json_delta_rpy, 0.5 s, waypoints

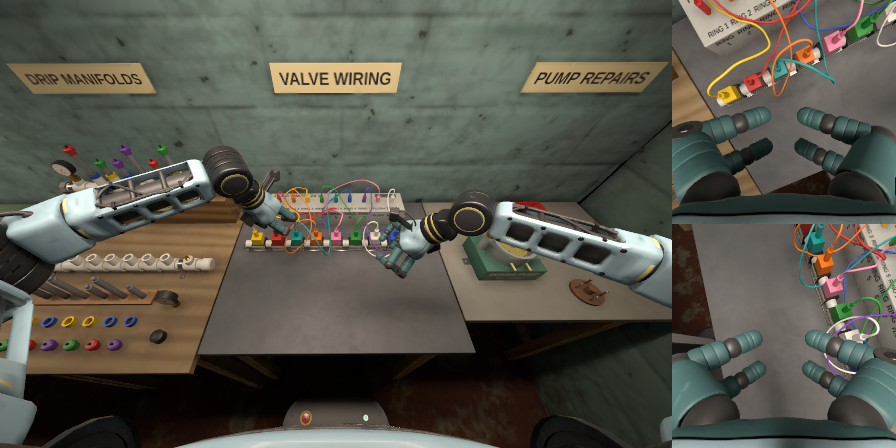R 440 -114 190, 15 57 -81, 97 -26 0, 37, tips 19 -27 111, 19 27 111, -19 27 111, -19 -27 111. L 516 154 208, 28 -14 -95, -44 -90 0, 22, tips 19 19 109, 19 -19 109, -19 -19 109, -19 19 109. Base. Head 0 49. Camera 132 -1 650, 66 0 -75, 0 -100 0

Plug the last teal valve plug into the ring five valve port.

{"right": {"position": {"x": 0.0, "y": 0.2, "z": -0.1}, "thumb": {"thumb_x": 0.0, "thumb_y": -0.6, "thumb_z": 0.0}, "index": {"index_x": 0.0, "index_y": 0.4, "index_z": -0.4}, "middle": {"middle_x": 0.0, "middle_y": -0.7, "middle_z": -0.6}, "ring": {"ring_x": 0.0, "ring_y": 0.8, "ring_z": -0.6}}, "left": {"position": {"x": -39.4, "y": 4.8, "z": -10.6}, "rotation": {"roll": -4.1, "pitch": -6.4, "yaw": -22.4}, "thumb": {"thumb_x": 0.0, "thumb_y": 0.0, "thumb_z": 0.1}, "index": {"index_x": 0.0, "index_y": 0.1, "index_z": 0.1}, "middle": {"middle_x": 0.0, "middle_y": 0.4, "middle_z": 0.2}, "ring": {"ring_x": 0.0, "ring_y": 0.1, "ring_z": 0.4}}, "base": {"forward": 0.0, "left": 0.1, "turn_left": 0.0}}
